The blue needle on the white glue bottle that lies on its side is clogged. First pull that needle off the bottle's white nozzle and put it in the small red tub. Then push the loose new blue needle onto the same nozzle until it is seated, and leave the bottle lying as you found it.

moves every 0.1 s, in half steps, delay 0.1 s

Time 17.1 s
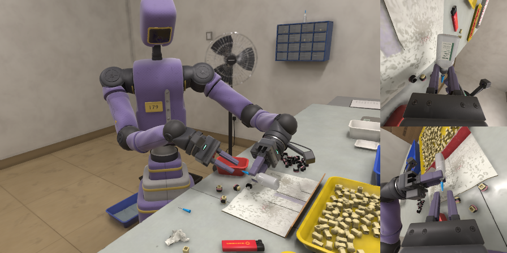C518 R528578408583544466444566450014e447571460 L536581400441551437462414467016e553564485

R509506498e507486490
R502502501500500500500
hold
hold
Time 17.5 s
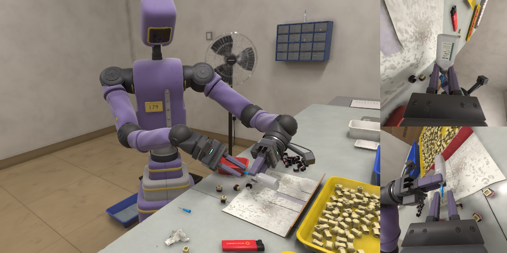C518 R531580406583543466445567451014e448569458 L536581400440550437463413467016e552564485

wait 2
R506496502
R513494498
R512496495e513476485
R506498495e505476485
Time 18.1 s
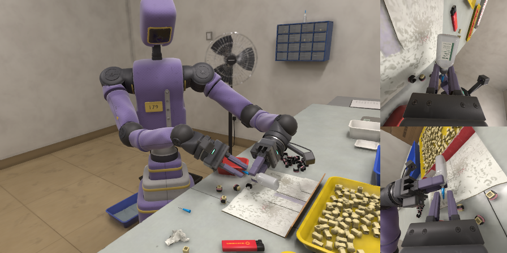C518 R533579406583544466445567450014e450568458 L536581400440550437463413467016e552564485

R501498498e505486491
hold
hold
R497496503500500500486
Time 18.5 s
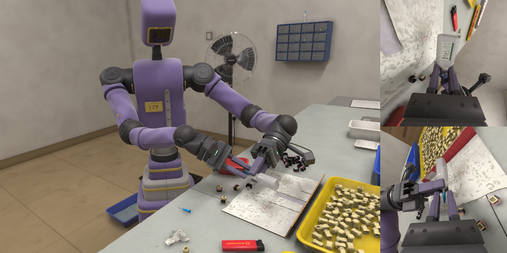C518 R534579405583544466445567451014e450565456 L536581400440550437463413467016e552564485

hold
hold
hold
hold
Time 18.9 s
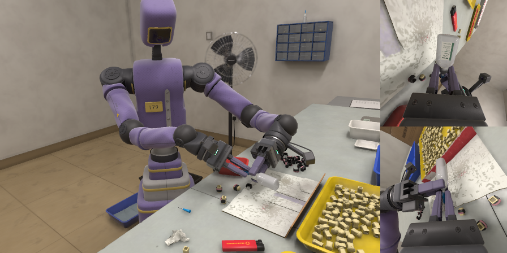C518 R534579404583544466445567451005e450565456 L536581400440550437463413467016e552564485

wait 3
R496496505
hold
hold
R493496510
R487496517
R486498519
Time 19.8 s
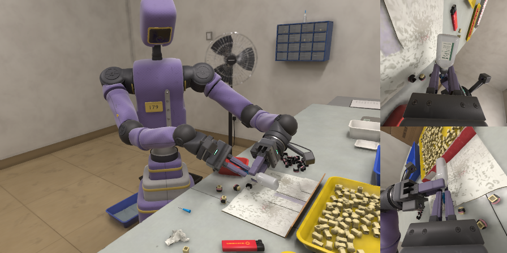C518 R534579405583544466444567451005e450566456 L536581400440550438463413467016e552564485

R486496519500498500500
R482496524497496503500
R482494532496494507500
R480494538492488512500
